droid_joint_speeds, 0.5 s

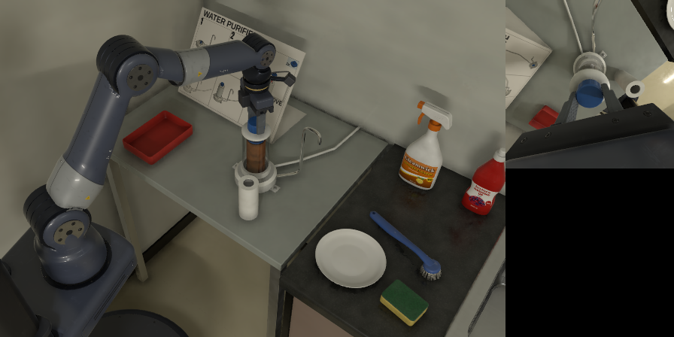R joints 29 43 59 0 78 -165, 543 -263 215, 0 0 -100, -69 -72 0, 45. Torso joints 533. Camera -407 -650 1109, 64 27 -72, 39 -92 1

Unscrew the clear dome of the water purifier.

[0.00, 0.00, -0.01, 0.00, 0.01, -0.03, 0.46, 0.000]
